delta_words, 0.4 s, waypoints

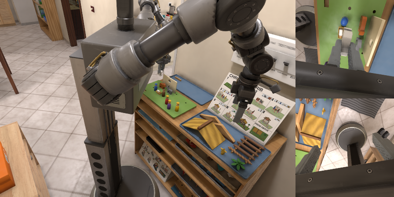R 364 452 556, 0 100 0, -34 0 -94, 110. L 122 658 1242, -9 100 -1, 85 8 51, 15. Base. Camera 862, 2 59 80, 100 -4 0

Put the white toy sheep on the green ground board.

R right 0 L left 102 down 29 away 13 tipnear 1 ccw 6 tipleft 3 close 15 B500500500
